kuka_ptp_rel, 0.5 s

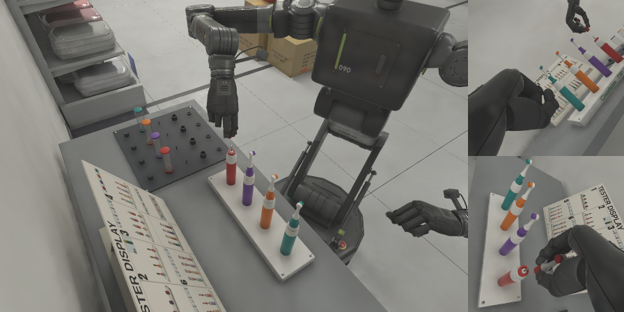R joints 77 66 -65 122 79 -64 17, 437 -198 224, 3 3 -100, 77 64 4, 5, tips 15 37 123, 24 57 125, 6 57 125, -10 43 56, -22 42 51. L joints 14 83 -51 111 29 38 19, 387 249 118, 55 -57 -61, -25 59 -77, 0, tips 35 -65 102, 21 -42 64, 6 -40 64, -10 -38 59, -22 -37 55. Torso joints 274. Base. Camera 916 160 741, -57 -40 -72, -59 80 2

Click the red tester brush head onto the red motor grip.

R: PTP_REL {A1 -2.58, A2 -0.84, A3 -1.29, A4 0.39, A5 -3.73, A6 2.08, A7 1.39}
R: GRIP(0.0)
